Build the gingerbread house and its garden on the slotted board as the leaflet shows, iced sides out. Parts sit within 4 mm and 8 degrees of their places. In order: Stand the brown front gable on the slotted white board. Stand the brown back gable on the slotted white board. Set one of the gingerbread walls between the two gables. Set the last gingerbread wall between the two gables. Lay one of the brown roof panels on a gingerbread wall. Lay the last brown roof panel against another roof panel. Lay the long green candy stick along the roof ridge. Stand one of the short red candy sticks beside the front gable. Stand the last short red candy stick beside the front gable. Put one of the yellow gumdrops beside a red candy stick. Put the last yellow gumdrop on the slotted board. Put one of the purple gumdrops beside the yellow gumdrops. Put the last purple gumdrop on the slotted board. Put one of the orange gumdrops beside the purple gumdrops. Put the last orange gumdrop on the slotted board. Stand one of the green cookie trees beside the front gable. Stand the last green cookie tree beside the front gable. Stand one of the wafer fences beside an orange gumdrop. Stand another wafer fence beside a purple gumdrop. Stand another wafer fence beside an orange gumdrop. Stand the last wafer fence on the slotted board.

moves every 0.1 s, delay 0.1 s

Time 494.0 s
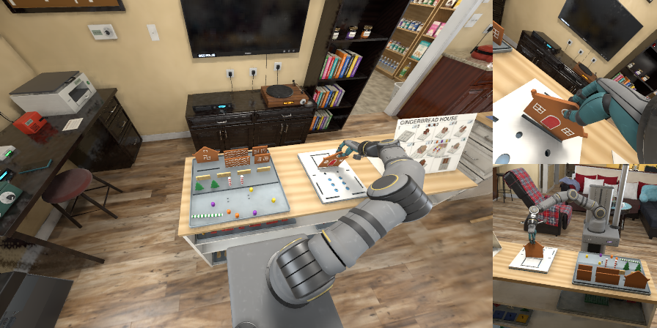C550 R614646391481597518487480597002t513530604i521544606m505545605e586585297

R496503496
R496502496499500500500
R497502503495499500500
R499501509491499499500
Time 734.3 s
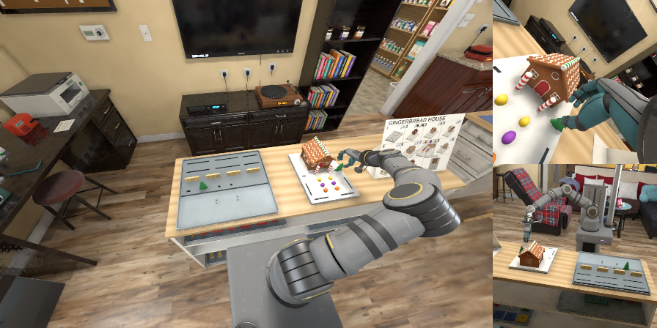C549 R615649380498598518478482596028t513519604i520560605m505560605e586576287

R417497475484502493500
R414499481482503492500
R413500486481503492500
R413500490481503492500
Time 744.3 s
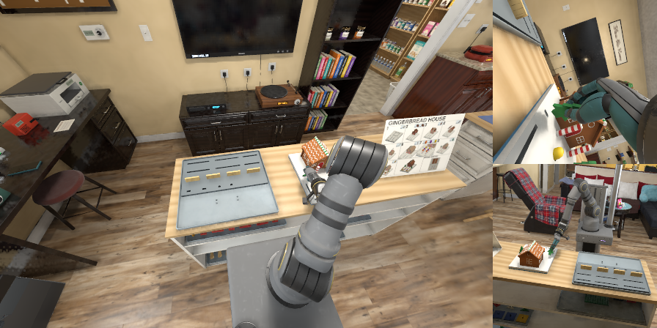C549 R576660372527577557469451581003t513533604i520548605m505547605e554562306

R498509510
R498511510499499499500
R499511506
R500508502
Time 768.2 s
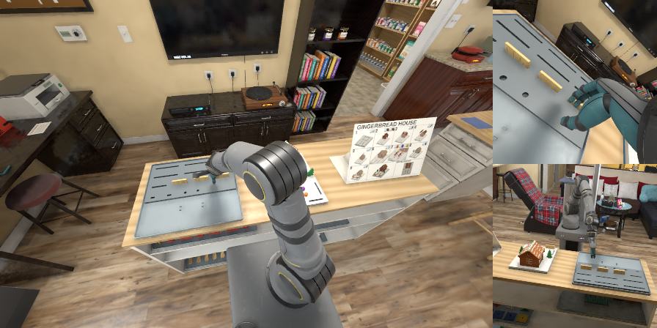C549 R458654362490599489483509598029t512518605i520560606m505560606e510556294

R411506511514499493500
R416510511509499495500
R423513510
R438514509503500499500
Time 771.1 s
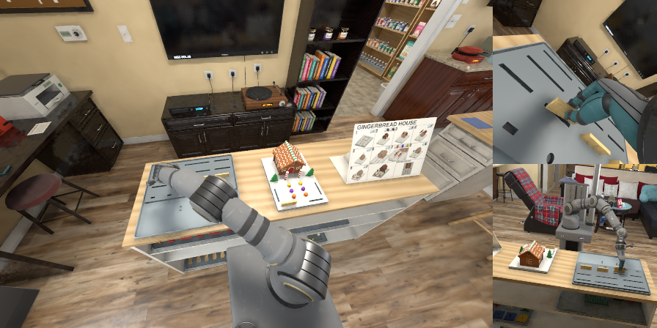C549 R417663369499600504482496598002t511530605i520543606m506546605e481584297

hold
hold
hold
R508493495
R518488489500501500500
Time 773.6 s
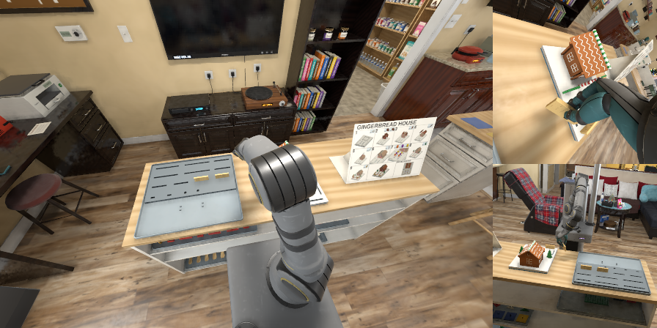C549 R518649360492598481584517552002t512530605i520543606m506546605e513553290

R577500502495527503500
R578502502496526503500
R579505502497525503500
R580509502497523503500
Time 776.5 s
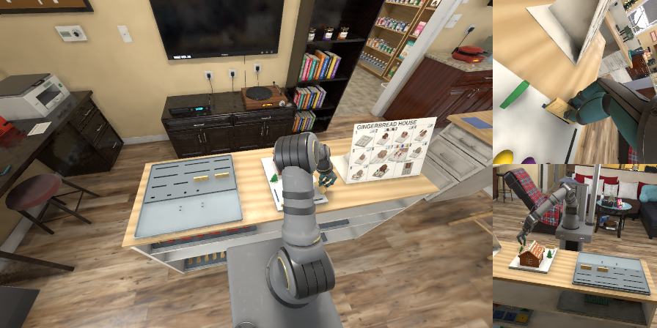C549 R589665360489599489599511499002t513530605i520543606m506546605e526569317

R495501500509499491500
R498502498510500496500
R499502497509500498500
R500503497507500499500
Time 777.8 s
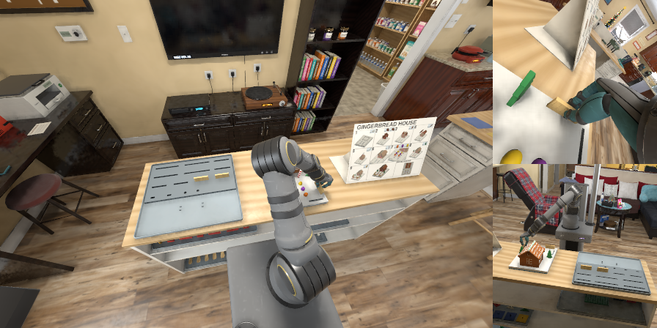C549 R588667360503600504600497500002t513530605i520543606m506546605e515571316

R500503501t501505499i500499500m500499500
Rt500499500i500501500m500501500
R500499500t501498500i500501500
R501497500t501498500i500502501m500502500
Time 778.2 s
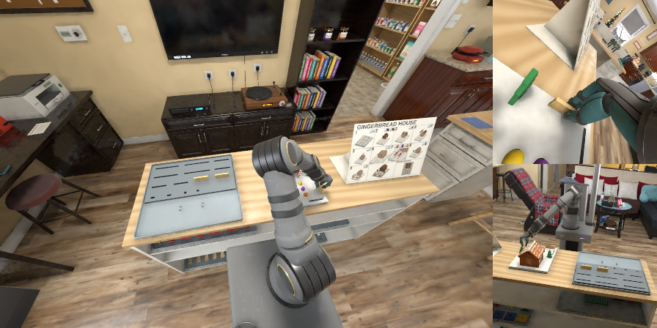C549 R588668360502600503600498501005t512528605i520544606m505547606e516571317

R501490500t501498500i501506501m500503500
R501482500t500496500i499508500m500506500
R500477500t500493500i499509499m500508500
R500478500t500496499i499509499m500506500
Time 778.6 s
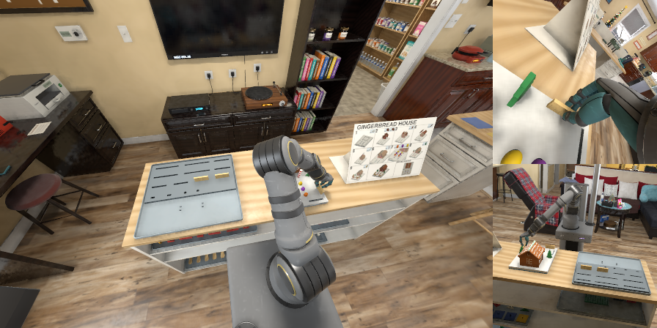C549 R588666360502600503600498500011t513526605i520548607m505551605e516570315

R500484501i500506499m500503500
hold
R500496501
hold
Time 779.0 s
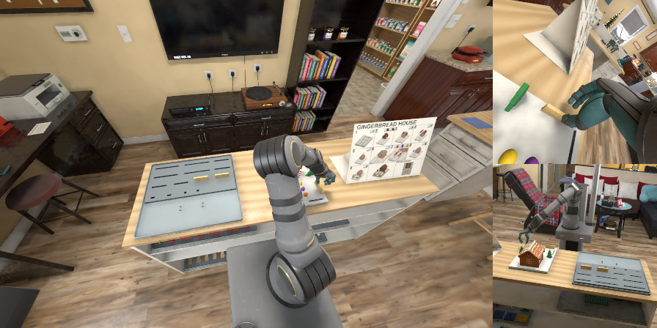C549 R588660360502600503600498501022t513522604i520556605m505556605e516566312

hold
Ri500499500
R499499500t500497500i500503500m500504500
R490497500t500496500
R478494501500499500500
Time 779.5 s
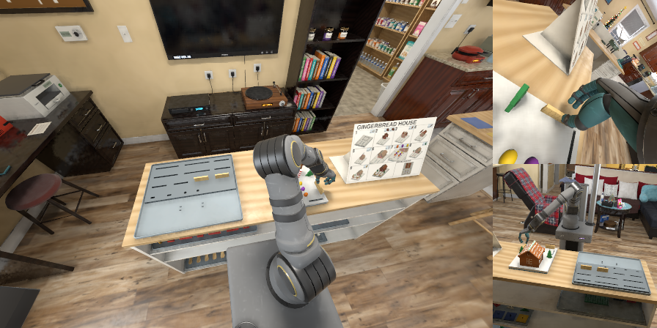C549 R587660360502600503600498500025t513521604i520558605m505558605e515566312

R461491502500495500500e483490480
R447489503500489500500
R436488504499483500500
R430488504499478500500
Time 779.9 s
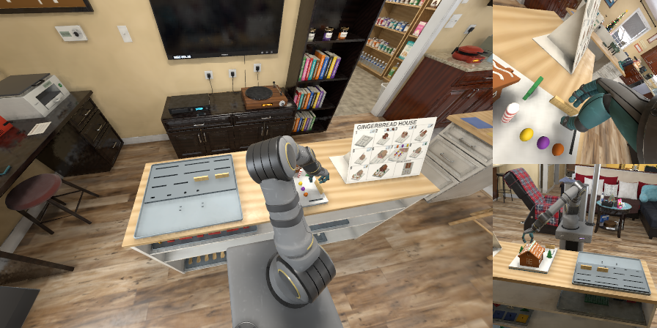C549 R577657361502600503600498505029t513518604i520560605m506560605e511564307

R428489503499474500500
R428490503499472500500
R429491503499470500500
R430493504499469500500
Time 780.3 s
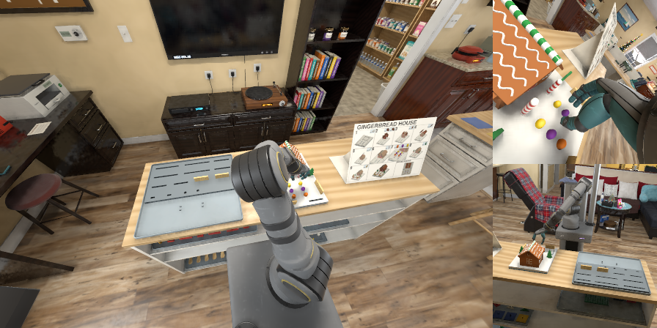C549 R552653362502600503594497535029t513518604i520560605m506560605e504558291

R431494504500468500500
R431496505500468500500
R431498506500467500500
R432500507499467499500
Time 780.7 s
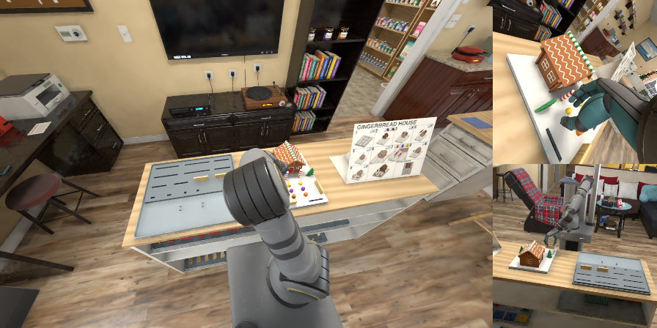C549 R533651364501600503579497561029t513518604i520560605m506560605e503556284

R432501507500467500500
R431503507500467500500
R431504507500467500500
R430504508500468500500
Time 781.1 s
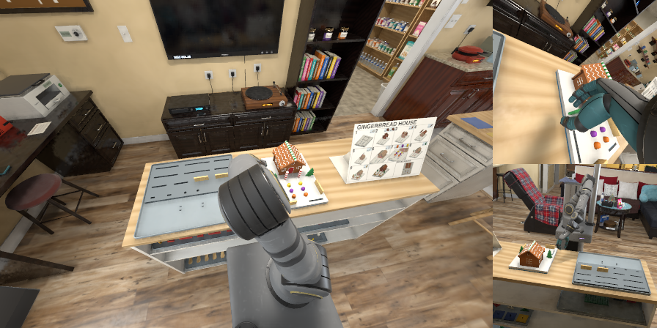C549 R511652366501600503552497585029t513518604i520560605m505560605e502555280

R430505508500469500500
R429505508500470500500
R428505509500471500500
R426506509500472500500
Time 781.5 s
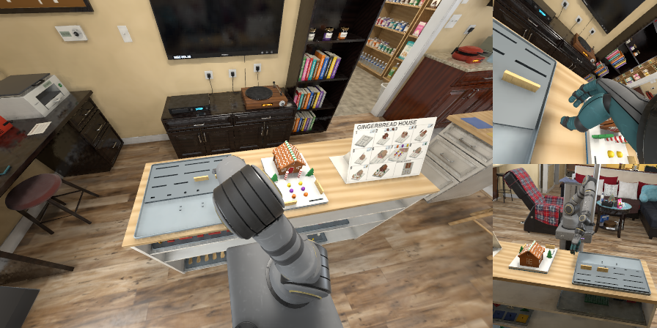C549 R488653368501600504520496598029t513518604i520560605m505560605e500557282

R424508509500475501500
R424510509500477501500
R426512508500483501500
R432514507500489501500
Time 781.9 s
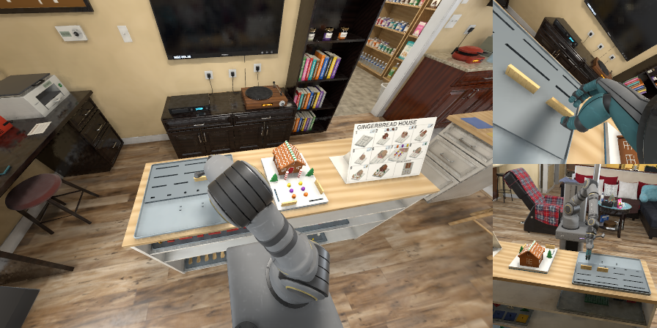C549 R464656371501600504491496600029t513518604i520560605m505560605e496561288

R445514506
R459512504
R476507503
hold
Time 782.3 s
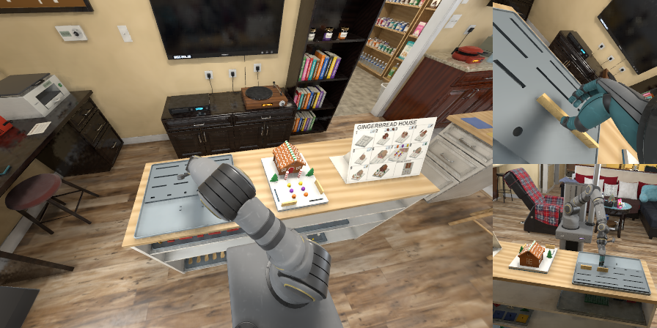C549 R445660373500600504482496598029t513518604i520560605m505560605e490569293

R496501501
hold
hold
hold
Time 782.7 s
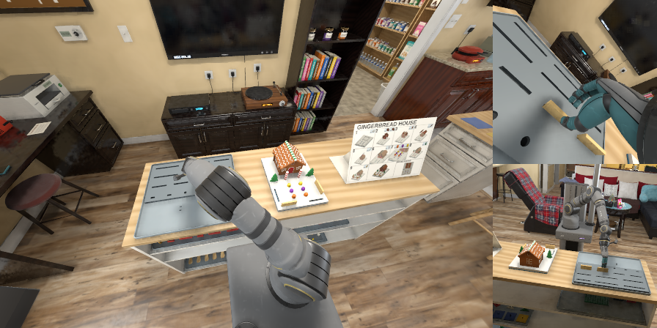C549 R442661373500600504482496598029t513518604i520560605m505560605e488571293

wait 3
R502499501
hold
hold
R501499500
R501499500
hold
hold
R501508500
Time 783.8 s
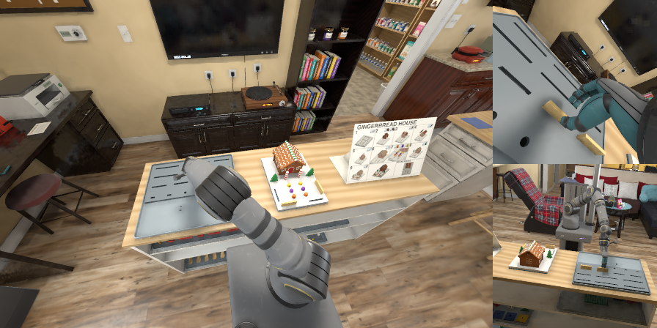C549 R442661373499600504482496598029t513518604i520560605m505560605e488571293

R501516500t500502500i500498500m500497500
R501521500t500504500i500496500m500495500
R501520500t500504500m500495500
R501514500501500501500t500504500i500496500m500494500
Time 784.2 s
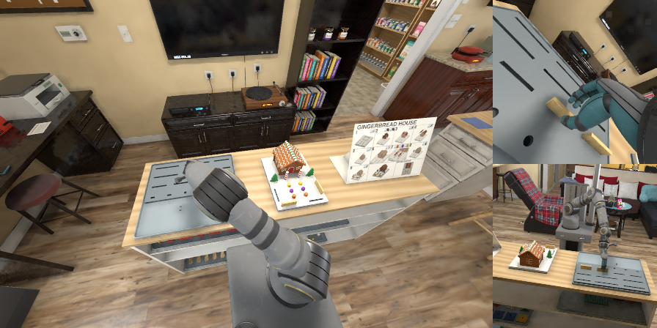C549 R442665373500600504482496598024t513521604i520557605m505557605e486573294

Rt500503500i500496500m500494500
Rt500503500i500496500m500494499
R501501500500500500500t499503500i500496500m500494499
Rt499503500i500496500m500495500
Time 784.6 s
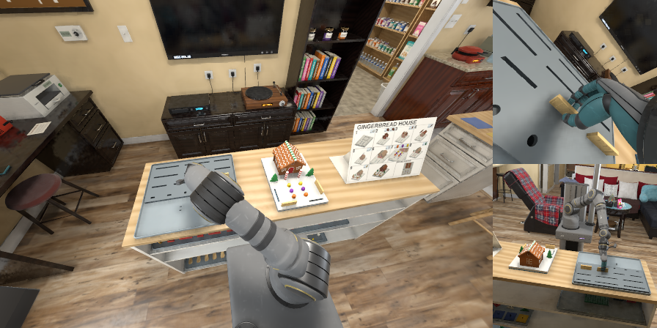C549 R442668373499600505482495598014t513524604i520552605m505550605e485575293

Rt500504500i500496500m500496500
R501497500t500504500i500495500m500495500
R500494500t500504500i500495500
R500489500t500499500i500495500m499500500
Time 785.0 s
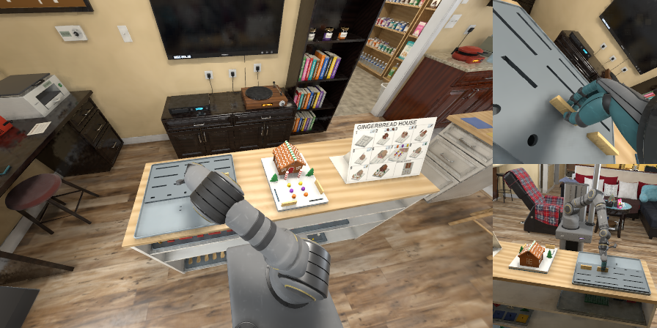C549 R442668373499600504482496598006t513528604i520547605m506545606e485575293

R501486501t500501500m500498499
R501482501t501507498i500499499m500496498
R502481501t501513496i499497498m500494497
R501485500t501515495i499496498m499493497
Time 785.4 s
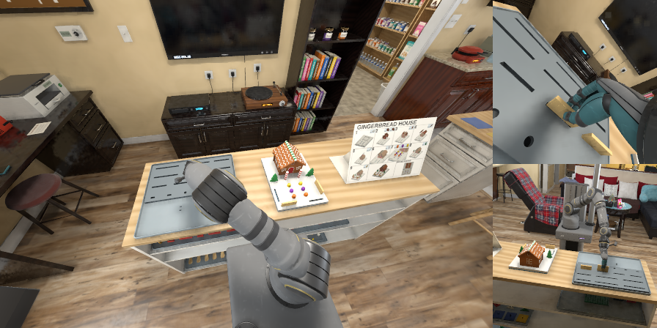C549 R442664373499600504482496598004t513528604i520545605m506544605e486573293

Ri499495498
R501496500i499494498
hold
Rm499493496
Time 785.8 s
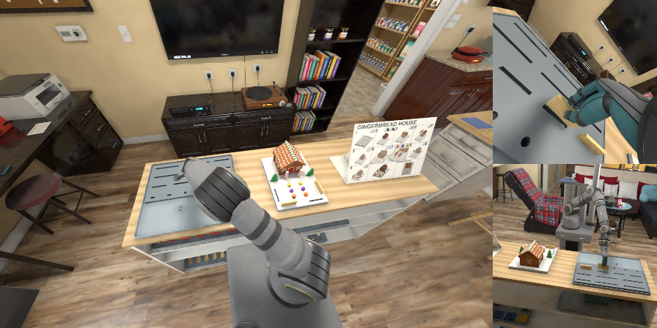C549 R442661373499600504482496598003t513529604i520545605m505544606e488571293

hold
R502499500
R510495495
R521490490499500500500
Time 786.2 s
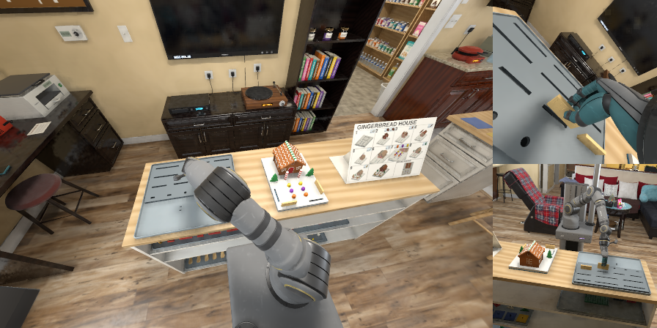C549 R442661373499600504482496598002t513529604i520545605m505544605e488571293

R538483485496500500500
R554479483492500500500
R566479483485499500500
R573480484480498500500
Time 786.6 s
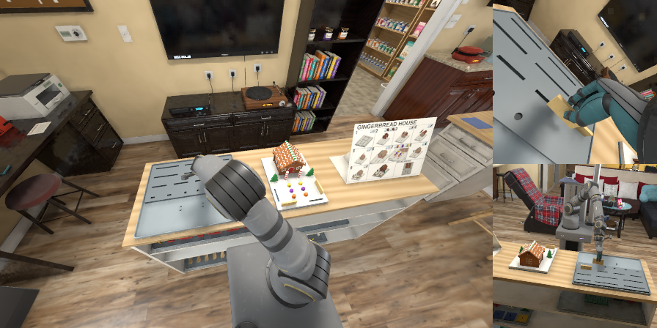C549 R454656369499600500482500598002t513529604i520545605m505544605e494564291

R576483487476497499500
R576486488473497499500
R577490488472496499500
R578492489472496500500
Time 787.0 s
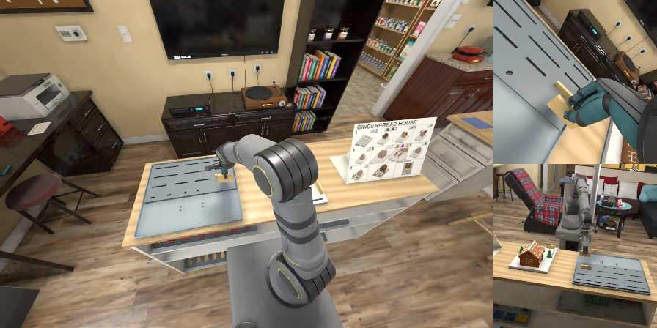C549 R478651363501597475481525595002t513529604i520545605m505544605e515554295

R581494489476496501500
R585495490480496501500
R588497488487497502500
R591499486494498503500
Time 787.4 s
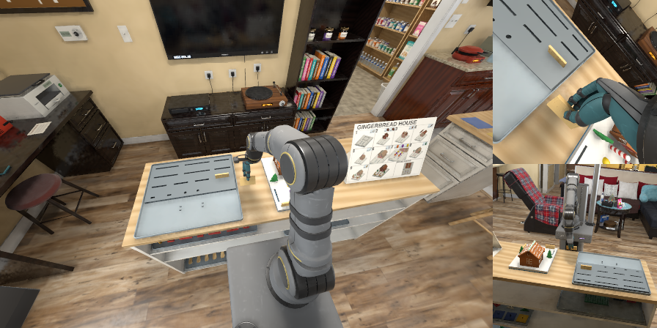C549 R504649359502588452477547585002t513529604i520545605m505544605e526553297

R591500485502500504500
R591501484508501505500t500513496i498494497
R590503484512502505500
R589506484514502505500
